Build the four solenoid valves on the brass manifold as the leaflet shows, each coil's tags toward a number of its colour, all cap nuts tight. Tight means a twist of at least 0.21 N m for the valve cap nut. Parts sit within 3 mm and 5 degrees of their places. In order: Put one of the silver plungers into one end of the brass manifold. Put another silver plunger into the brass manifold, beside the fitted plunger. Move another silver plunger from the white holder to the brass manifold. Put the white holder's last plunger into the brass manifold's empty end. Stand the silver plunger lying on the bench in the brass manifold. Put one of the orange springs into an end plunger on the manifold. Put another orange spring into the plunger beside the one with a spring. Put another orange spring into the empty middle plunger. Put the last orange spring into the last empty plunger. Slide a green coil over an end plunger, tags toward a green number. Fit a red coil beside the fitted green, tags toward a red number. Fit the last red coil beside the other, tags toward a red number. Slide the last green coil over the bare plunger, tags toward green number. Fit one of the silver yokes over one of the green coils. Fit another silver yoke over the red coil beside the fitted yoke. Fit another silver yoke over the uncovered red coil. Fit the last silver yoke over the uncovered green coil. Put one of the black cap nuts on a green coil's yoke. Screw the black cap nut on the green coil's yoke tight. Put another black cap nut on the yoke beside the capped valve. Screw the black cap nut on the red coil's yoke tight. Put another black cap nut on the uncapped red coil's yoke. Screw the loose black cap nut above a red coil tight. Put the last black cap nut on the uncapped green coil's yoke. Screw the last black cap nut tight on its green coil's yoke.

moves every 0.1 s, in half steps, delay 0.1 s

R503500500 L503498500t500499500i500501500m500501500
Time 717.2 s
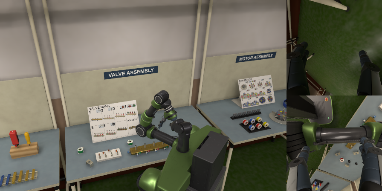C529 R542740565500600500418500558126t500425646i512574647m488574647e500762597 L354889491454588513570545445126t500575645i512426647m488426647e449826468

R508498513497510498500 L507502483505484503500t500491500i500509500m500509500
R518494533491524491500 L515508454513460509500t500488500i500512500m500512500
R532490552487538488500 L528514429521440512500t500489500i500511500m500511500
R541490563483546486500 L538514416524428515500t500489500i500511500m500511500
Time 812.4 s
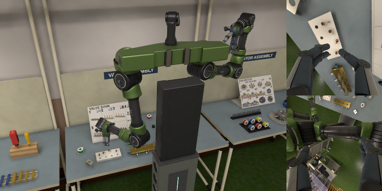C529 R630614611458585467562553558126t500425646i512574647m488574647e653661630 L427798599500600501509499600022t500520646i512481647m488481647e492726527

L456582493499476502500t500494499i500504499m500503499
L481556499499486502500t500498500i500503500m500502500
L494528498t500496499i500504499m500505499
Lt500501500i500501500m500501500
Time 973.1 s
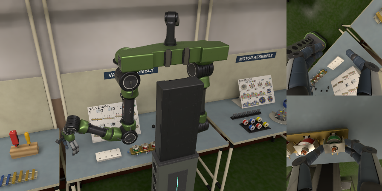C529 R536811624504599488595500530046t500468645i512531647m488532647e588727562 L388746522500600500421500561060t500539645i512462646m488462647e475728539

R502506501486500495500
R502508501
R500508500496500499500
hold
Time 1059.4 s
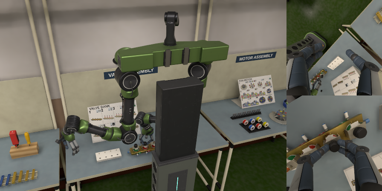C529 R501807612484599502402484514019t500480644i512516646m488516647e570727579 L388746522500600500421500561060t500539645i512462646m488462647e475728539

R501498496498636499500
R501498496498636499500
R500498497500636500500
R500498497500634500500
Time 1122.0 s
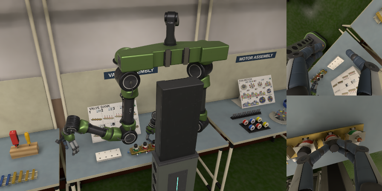C529 R518807618519598501597481514019t500479645i512515646m488516646e590728567 L388746522500600500421500561060t500539645i512462646m488462647e475728539

R499498502502590504500
R499498502502550504500
Rt500510498m500490497
Rt500510497m500490496
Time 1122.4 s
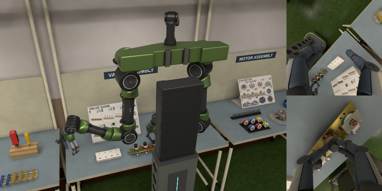C529 R518807618516598491588482456019t500479644i512515646m488516646e593727566 L388746522500600500421500561060t500539645i512462646m488462647e475728539

hold
R500498500502498501500t500506499i500495498m500493498
R498498499502480501500t500502499i500498499m500497499
R500496497500454500500t500499500i500501500m500501500
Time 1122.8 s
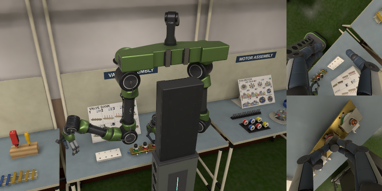C529 R518807618515599492588483456019t500479645i512516646m488516647e593727566 L388746522500600500421500561060t500539645i512462646m488462647e475728539

R500496497501420498500t500498500i500501500m500502500
R501494496500390500500t500497500i500502500m500503500
R501496496500370500500t500496500i500503500m500504500
R501496496499360502500t500494500i500508500m500507500
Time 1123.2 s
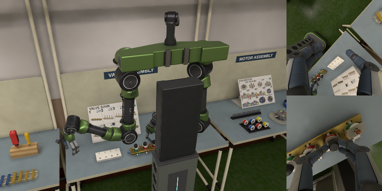C529 R518806617518598501598482505025t500476645i512518647m488519647e592727566 L388746522500600500421500561060t500539645i512462646m488462647e475728539

R502498497499356502500t500497500i500507500
R502500497497356500500t500499500
R504500498497356500500
R504500498498354499500
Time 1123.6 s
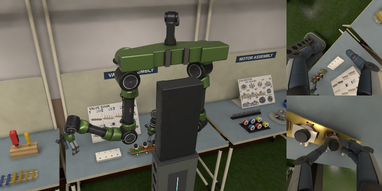C529 R518806617511598514559482579035t500473645i512525647m488525647e588728569 L388746522500600500421500561060t500539645i512462646m488462647e475728539

R506498499498354499500
R507498497498356499500
R506498499498356499500
R506500499498356499500
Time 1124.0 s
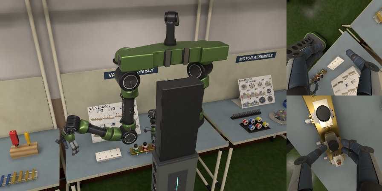C529 R519806617495598517476482595035t500473645i512525647m488525647e584728572 L388746522500600500421500561060t500539645i512462646m488462647e475728539

R504500501501356498500
R504500501501356498500
R504500501501356498500
R504498501500356497500
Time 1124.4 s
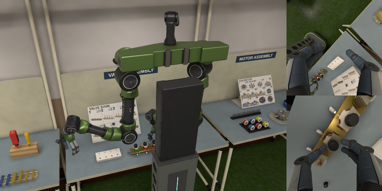C529 R519806617483598506407482531035t500473645i512525647m488525647e582728573 L388746522500600500421500561060t500539645i512462646m488462647e475728539

R503498502500356497500
R503498502500356500500
R502500501500356500500
R502500501500354500500
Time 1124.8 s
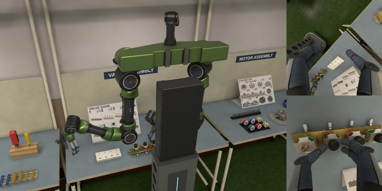C529 R519806618484598492411482457035t500473645i512525647m488525647e584728572 L388746522500600500421500561060t500539645i512462646m488462647e475728539

R500500500503354500500
R499500502502356501500
R500500500502356501500
R498498499502356501500
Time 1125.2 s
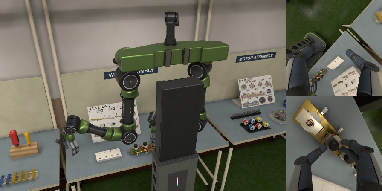C529 R518806618497598482478482404035t500473645i512525647m488525647e589728570 L388746522500600500421500561060t500539645i512462646m488462647e475728539

R498500499500360503500
R498502499500368503500
R498504499502392504500
R499502502502434504500
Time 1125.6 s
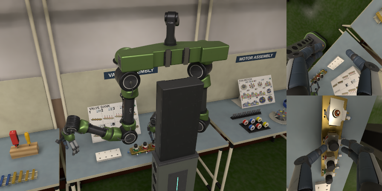C529 R518806618512598486563482424035t500473645i512526647m488525647e593727566 L388746522500600500421500561060t500539645i512462646m488462647e475728539

hold
hold
hold
hold
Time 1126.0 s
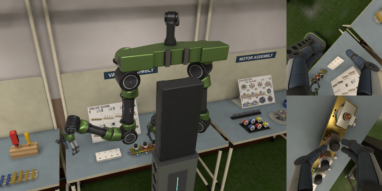C529 R518806618512599488572483433035t500473645i512526647m488525647e593727566 L388746522500600500421500561060t500539645i512462646m488462647e475728539

Rt500504501i500495500m500494500
hold
Rt500505500i500495500m500494500
Rt500506500i500495500m500494500
Rt500506500i500495500m500494500
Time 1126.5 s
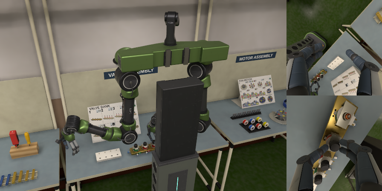C529 R518806618512599488572483433024t500478646i512520647m488519647e593727566 L388746522500600500421500561060t500539645i512462646m488462647e475728539

Rt500506500i500495500m500499500
Rt500504498i500497499m500496498
Rt500514494i500490496m500488495
Rt500522489i500483493m500481492
Rt500525488i500481492m500479491
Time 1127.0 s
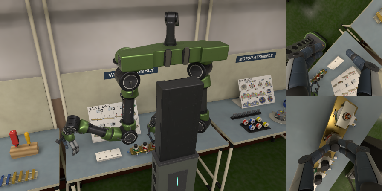C529 R518807618512599488572483433019t500481645i512517646m488517647e593727566 L388746522500600500421500561060t500539645i512462646m488462647e475728539

R503498500500510500500
R504498498500530500500
R506498499500558500500
R507500497498592499500
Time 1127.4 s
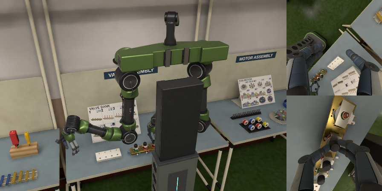C529 R518807618511599487564483425018t500482645i512517646m488517646e593727566 L388746522500600500421500561060t500539645i512462646m488462647e475728539

R507500497498618499500
R508500499501634498500
R508500499501638498500
R508498496501638498500
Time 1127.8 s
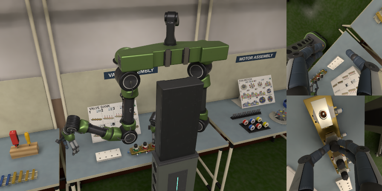C529 R519807618500598482501482402018t500482645i512516646m488517646e592728568 L388746522500600499421500561060t500539645i512462646m488462647e475728539

R507498497501638498500
R505500496500638497500
R505500496500638497500
R503498495498638499500
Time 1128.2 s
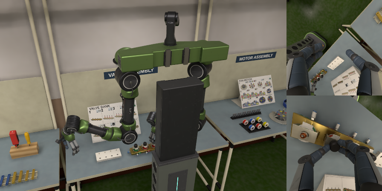C529 R519807618485598490420482443017t500482645i512517646m488517646e586728571 L388746522500600500421500561060t500539645i512462646m488462647e475728539

R502498494498636499500
R501498496498636499500
R501498496498636499500
R501498496498638499500
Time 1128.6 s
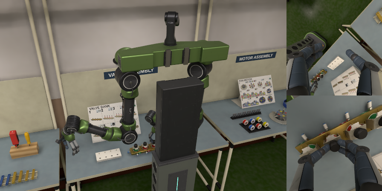C529 R519807617483598504404483521017t500482645i512517646m488517646e582728573 L388746522500600500421500561060t500539645i512462646m488462647e475728539

R500498497498638499500
R500498497499636502500
R498498499499636502500
R498498499499638502500
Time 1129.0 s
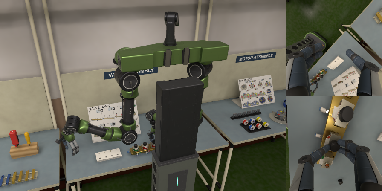C529 R519807617492598516451483585017t500482645i512517646m488517646e582728573 L388746522500600500421500561060t500539645i512462646m488462647e475728539

R498498499499638502500
R499498502500638503500
R499498502500638503500
R500498503500638503500
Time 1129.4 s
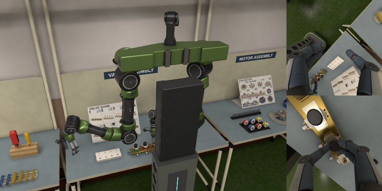C529 R518807617505598517521482596017t500482645i512516646m488517646e584728572 L388746522500600500421500561060t500539645i512462646m488462647e475728538

R500498503500638503500
R502498504502638501500
R503498502502624501500
R503498502502594501500
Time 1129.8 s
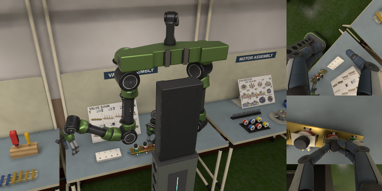C529 R518807617516598508586482548017t500482645i512516646m488517646e588728568 L388746522500600500421500561060t500539645i512462646m488462647e475728539

R504498501503566502500
R504498501503552502500
R504498501502548501500
R504498501502546501500
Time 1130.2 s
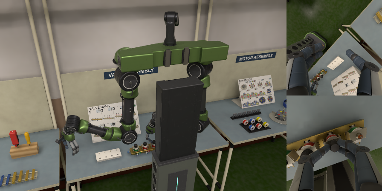C529 R518807617517599501598483508017t500482645i512516646m488517646e591728566 L388746522500600500421500561060t500539645i512462646m488462647e475728539

R504498501503544500500
R504498501503544500500
R504498501501546498500
R504498501500546500500
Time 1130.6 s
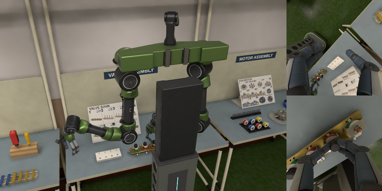C529 R518807618517598496597483481017t500482645i512516646m488517646e592727566 L388746522500600500421500561060t500539645i512462646m488462647e475728539

R504498501500538500500
R504498501502524501500
hold
hold
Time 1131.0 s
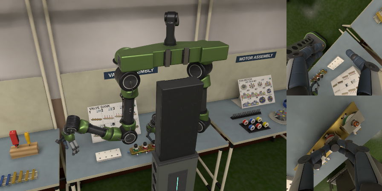C529 R518807618515599492591483461017t500482645i512516646m488517646e593727566 L388746522500600500421500561060t500539645i512462646m488462647e475728539

hold
R504498498501474498500t500519492i500485494m500483493
R503496495501446498500t500507498i500494498m500493498
R503496495501410498500t500499500i500501500m500501500
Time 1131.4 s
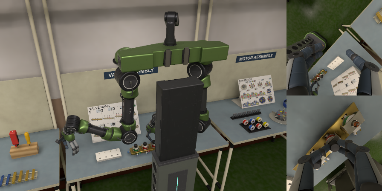C529 R518807618516598494593483468018t500481645i512516646m488517646e593727566 L388746522500600500421500561060t500539645i512462646m488462647e475728539

R503494495500384500500t500499500i500502500m500502500
R503494495499366502500t500498500i500504500m500504500
R502496497499360502500t500498499i500504500m500505500
R502498497499358502500t500495500i500507500m500507500
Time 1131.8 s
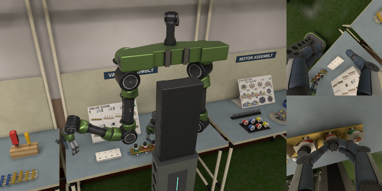C529 R519806617516598508588482544026t500477645i512520646m488520647e590728567 L388746522500600500421500561060t500539645i512462646m488462647e475728539

R501500498499358502500t500495500
R502502497497360500500t500497500
R504504498497368500500
R502504497497408500500t500501500m500501500
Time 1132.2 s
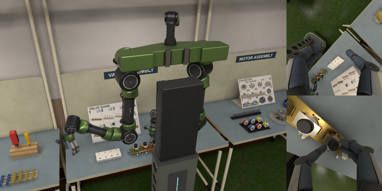C529 R519806617506598517533482593035t500472645i512525646m488525647e586728570 L388746522500600500421500561060t500539645i512462646m488462647e475728539

hold
hold
R503498500
hold
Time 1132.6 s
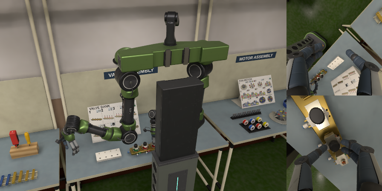C529 R519807617501599517504483598035t500473645i512525646m488525647e584728572 L388746522500600500421500561060t500539645i512462646m488462647e475728539

R503498500500500500500t500503500i500497500m500496500
Rt500504500i500496500m500495500
Rt500504500i500496500m500495500
Rt500504500i500496500m500495500
Rt500504500i500496500m500495500
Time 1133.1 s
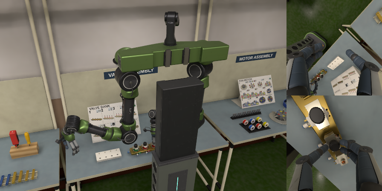C529 R519807617501599517504483599027t500477645i512522646m488521647e584728572 L388746522500600500421500561060t500539645i512462646m488462647e475728539

Rt500504500i500496500m500495500
Rt500499500i500496500m500495500
Rt500504499i500497499m500497499
Rt500514495i500491497m500490496
Rt500523490i500484494m500483493
R501500498500502500500t500524489i500482493m500481492
